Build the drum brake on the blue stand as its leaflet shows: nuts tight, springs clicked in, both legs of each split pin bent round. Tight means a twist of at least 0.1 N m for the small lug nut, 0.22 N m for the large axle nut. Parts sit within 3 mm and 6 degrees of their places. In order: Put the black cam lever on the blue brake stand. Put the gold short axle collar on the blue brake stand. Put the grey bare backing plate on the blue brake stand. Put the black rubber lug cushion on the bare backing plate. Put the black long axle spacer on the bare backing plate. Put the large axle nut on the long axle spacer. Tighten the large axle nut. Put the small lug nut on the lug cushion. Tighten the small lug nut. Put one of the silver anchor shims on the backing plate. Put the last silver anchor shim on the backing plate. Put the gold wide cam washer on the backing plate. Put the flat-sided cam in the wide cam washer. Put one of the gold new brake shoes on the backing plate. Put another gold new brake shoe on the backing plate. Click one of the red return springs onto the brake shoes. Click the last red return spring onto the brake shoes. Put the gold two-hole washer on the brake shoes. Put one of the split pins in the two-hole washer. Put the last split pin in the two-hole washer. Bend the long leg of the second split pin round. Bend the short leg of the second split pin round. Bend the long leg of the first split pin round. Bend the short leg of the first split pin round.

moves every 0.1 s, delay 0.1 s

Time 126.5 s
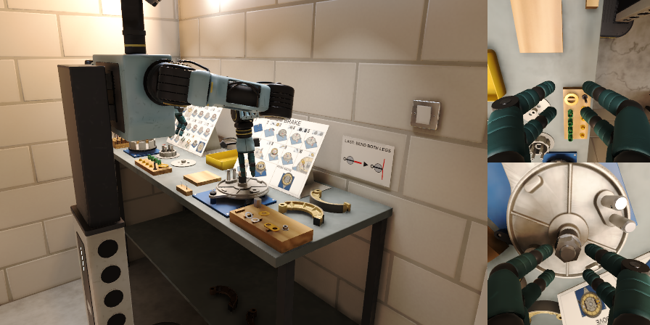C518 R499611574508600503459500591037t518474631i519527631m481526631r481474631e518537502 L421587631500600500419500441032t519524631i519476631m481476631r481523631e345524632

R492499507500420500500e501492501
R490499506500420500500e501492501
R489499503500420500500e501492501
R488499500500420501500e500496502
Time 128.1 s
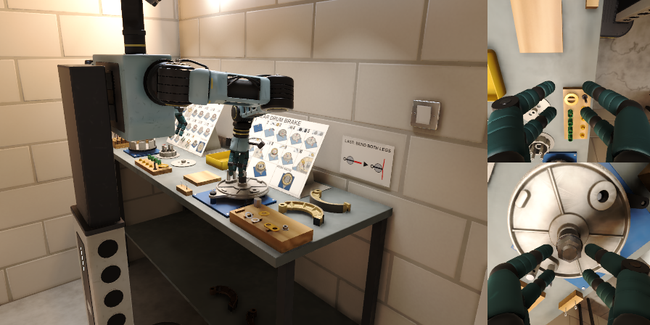C518 R490611573491600502478500403037t518474631i519527631m481526631r481474631e518532503 L421587631500600500419500441032t519524631i519476631m481476631r481523631e345524632

hold
hold
hold
R499499498
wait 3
Rt500504500i500496500m500495500r500504500
hold
Rt500504500i500496500r500504500
R500500499500501500500t500504500i500496500m500495500r500504500
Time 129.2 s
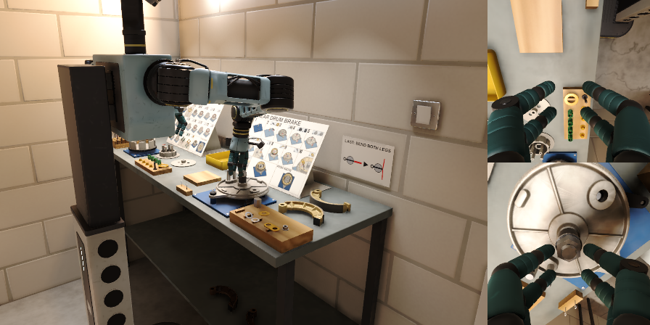C518 R490611573491600502478500403029t518478631i519523631m481522631r481477631e518532503 L421587631500600500419500441032t519524631i519476631m481476631r481523631e345524632

Ri500496500m500495500r500504500
Rt500504500i500496500r500504500
R500500499500503500500t500499500i500501500m500495500r500504500
R500500499500507500500i500501500m500495500r500504500
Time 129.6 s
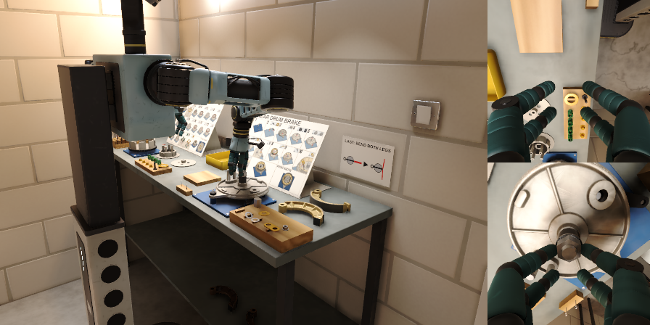C518 R490611573491600502477500403025t518480631i519521631m481517631r481481631e518532503 L421587631500600500419500441032t519524631i519476631m481476631r481523631e345524632

R501500501500518500500r500504500
R502499503500531500500m500495500r500504500
R503499505500547500500m500495500r500504500
R505499506500560500500t500499500r500504500e500501500
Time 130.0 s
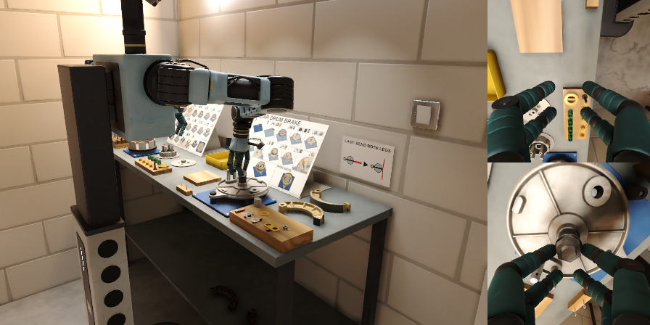C518 R491611575492600504450499413027t518479631i519522631m481511631r481486631e518533503 L421587631500600500419500441032t519524631i519476631m481476631r481523631e345524632

R507500505500568500500m500495500r500504500
R509500504500571499500m500495500r500504500
R510500502500573499500m500495500r500504500
R510500501500573499500t500499500r500504500e500502499
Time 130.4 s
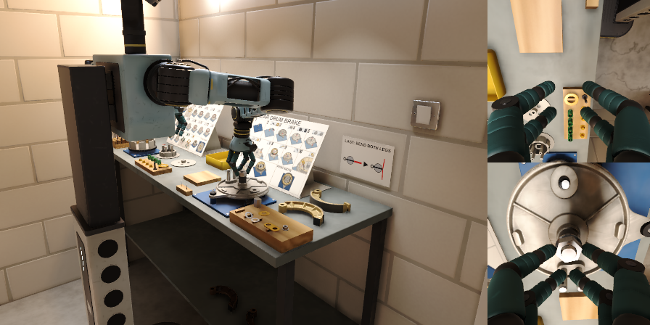C518 R493611577497600508404500471029t518478631i519522631m481506631r481491631e518534503 L421587631500600500419500441032t519524631i519476631m481476631r481523631e345524632

R510500498501573500500r500504500e500503499
R509500497501573500500r500504500e500502499
R509499495501573500500t500504499i500493498m500493497r500505497
R509499493500574500500t500512496i500481493m500482490r500516491
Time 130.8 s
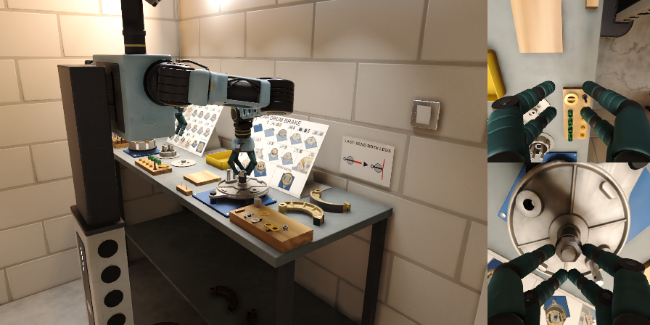C518 R497611576504600507413500548028t518477631i519521631m481506631r481492631e518535502 L421587631500600500419500441032t519524631i519476631m481476631r481523631e345524632

R507499491500574500500t500519493i500472488m500473482r500526484
R506500489500573500500t500518493i500473487m500472481r500527483
R503500488500573500500i500473487m500472481e499507499
R501500488500573500500r500527483e499506499
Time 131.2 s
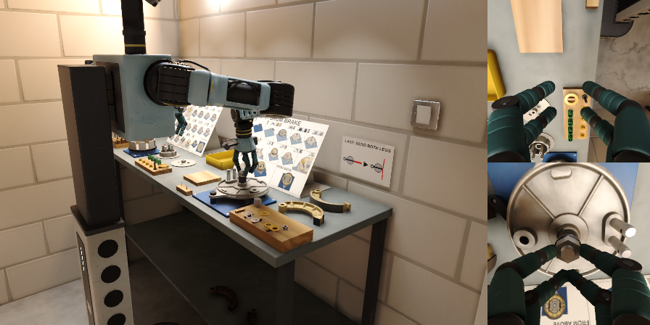C518 R499611574508600503465500594021t518481630i519518630m481504630r481494630e518538501 L421587631500600500419500441032t519524631i519476631m481476631r481523631e345524632

R499500488500574500500e498508501
R497499488499574500500e498509500
R494499489499573500500e498510499
R492500490499573500500e498510498
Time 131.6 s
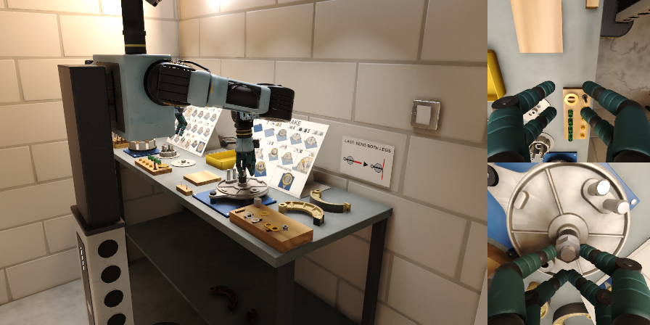C518 R498611570507600495552500585021t518481630i519518630m481503630r481494630e518540501 L421587631499600500419500441032t519524631i519476631m481476631r481523631e345524632

R491500491500573499500
R490500493500573499500
R489500495500568500500
R490500497500563500500
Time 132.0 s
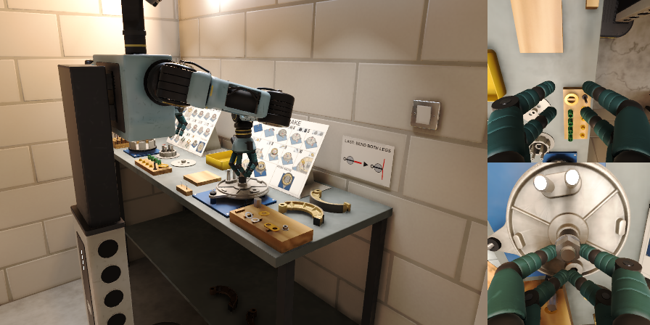C518 R496611568503600492595500532021t518481630i519518630m481503630r481494630e517544500 L421587631500600500419500441032t519524631i519476631m481476631r481523631e345524632

R490499499500557500500e498507499
R491499500500552500500
R492499501500546500500
R493499501500542500500
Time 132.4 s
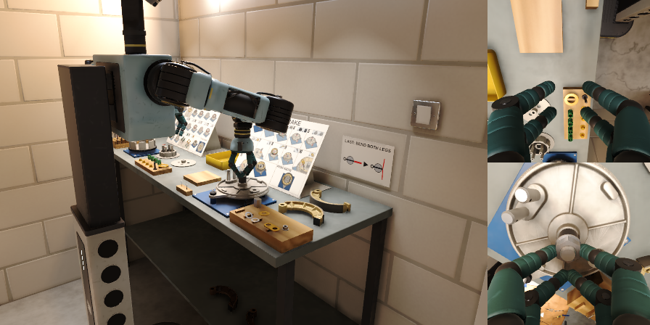C518 R493611568497600492593500464021t518481630i519518630m481503630r481494630e516546500 L421587631499600500419500441032t519524631i519476631m481476631r481523631e345524632

R494500502500537500500
R495500502500532500500
R496499501500525500500
R497499501501518500500
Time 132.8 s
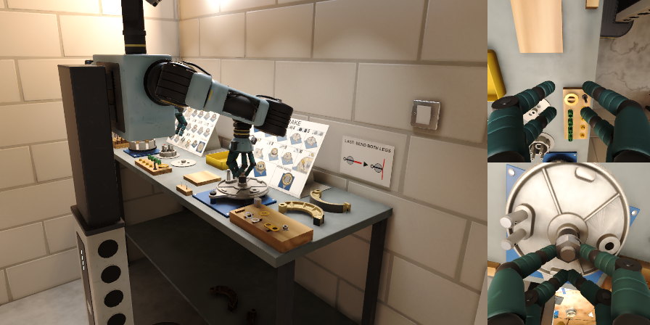C518 R492611569494600493574500432021t518481629i519518630m481503630r481494630e516549499 L421587631500600500419500441032t519524631i519476631m481476631r481523631e345524632

R498499500501511500500
hold
hold
R499499499500500500500
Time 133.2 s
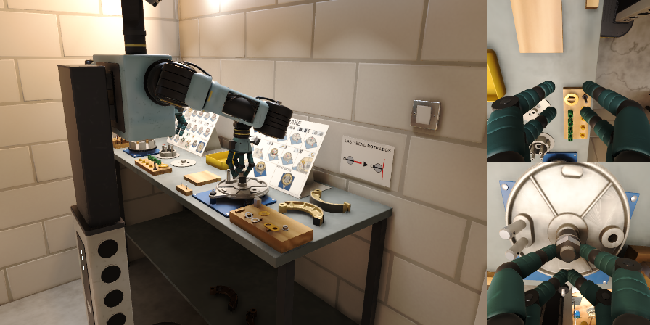C518 R491611569493600494567500425021t518481630i519518630m481503630r481494630e515549499 L421587631499600500419500441032t519524631i519476631m481476631r481523631e345524632

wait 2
Rt501513496i500479491m500478487r500521488
Rt500504499i500493498m500492497r500508497
Rt500499500i500501500m500501500r500499500
Rt500497500i500503500m500503500r500497500
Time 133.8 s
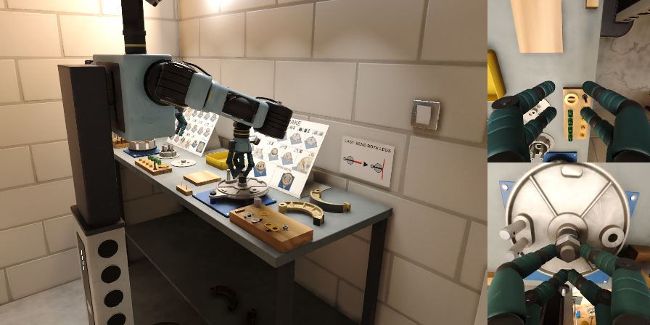C518 R491611569493600494567500425023t518480630i519520630m481505631r481492631e515549499 L421587631500600500419500441032t519524631i519476631m481476631r481523631e345524632

R499500499t500495500i500504500m500505500r500495500
Rt500488501i500510500m500521500r500482500
Rt500492501i500511500
Rt500498501i500505501r500486500
